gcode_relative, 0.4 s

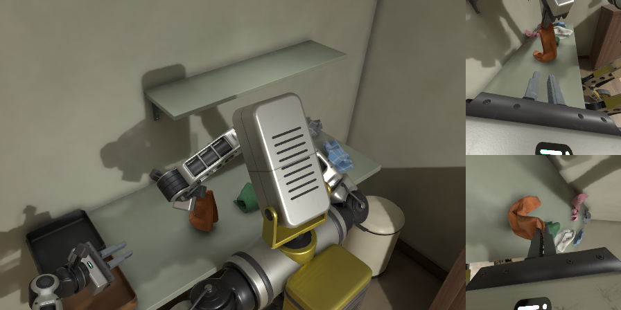R 376 23 180, 40 -58 -71, 39 -59 71, 4. L 353 275 141, 20 -94 -28, -91 -8 -40, 17. Base. Camera -303 468 917, 61 -52 -60, -65 -76 0

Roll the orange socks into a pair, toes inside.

T1 G91 G1 X-15.9 Y26.5 Z-35.8 A3.7 B2.7 C-1.6 S0.6
